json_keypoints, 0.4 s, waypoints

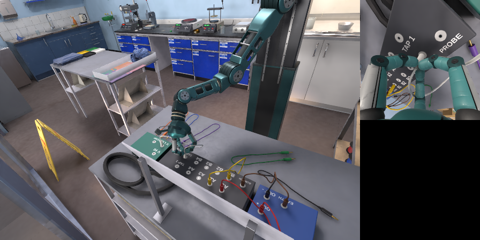R 634 -150 902, 16 24 -96, -98 -5 -18, 5, tips 0 -13 140, 5 3 135, -11 7 140. Base. Camera 1043 224 1503, -59 -54 -60, -59 79 -12
{"arm": {"points": [614.4, -179.4, 1016.6, 646.0, -149.4, 904.1, 621.9, -150.7, 899.7], "thumb": [0.0, -12.8, 139.9], "index": [5.2, 3.0, 135.4], "middle": [-11.3, 6.5, 140.1]}, "base": [0.0, 0.0, 0.000]}

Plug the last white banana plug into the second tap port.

{"arm": {"points": [614.3, -178.1, 1009.3, 647.9, -148.0, 897.2, 620.2, -149.4, 892.0], "thumb": [0.0, 7.0, 122.5], "index": [-13.3, -7.4, 117.2], "middle": [12.6, -7.4, 115.1]}, "base": [-0.1, 0.0, 0.000]}
